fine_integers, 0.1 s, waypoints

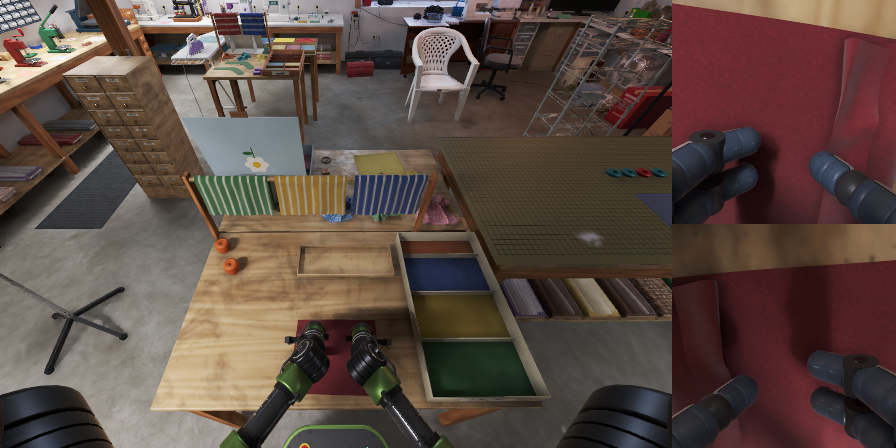R 396 -75 32, 17 -1 -99, -99 0 -17, 28, tips 0 -23 145, 12 22 146, -12 22 146. L 402 63 32, 17 0 -99, 99 0 17, 28, tips 0 23 145, 12 -22 146, -12 -22 146. Base. Head 0 48. Camera 110 0 941, 67 0 -74, 0 -100 0
39620,-7538,3174,-21313,21390,-1865,2829,0,-2340,14495,1152,2184,14636,-1151,2214,14641,40153,6297,3238,21387,21324,1830,2802,0,2318,14506,1151,-2178,14624,-1152,-2210,14637,0,0,0,-14,8366

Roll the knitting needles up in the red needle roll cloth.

38802,-7532,4039,-21558,21630,-1389,2873,0,-2358,14500,1152,2252,14644,-1152,2229,14662,39280,6287,4046,21632,21565,1361,2932,0,2310,14530,1152,-2198,14631,-1151,-2219,14637,48,-7,1,-44,8369
